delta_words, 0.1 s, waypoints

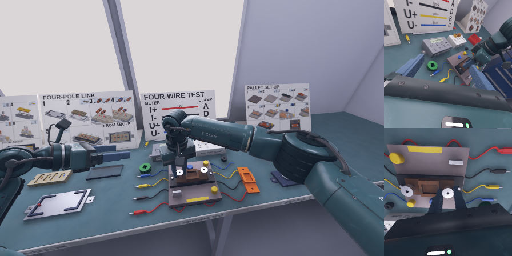R -46 393 341, 1 100 0, -92 1 -40, 25. L -242 295 342, 67 40 62, 74 -28 -62, 110. Base. Camera 460, 0 51 86, 100 0 0

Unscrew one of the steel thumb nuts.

R left 1 up 2 tipaway 0 open 10 L right 0 B501500500
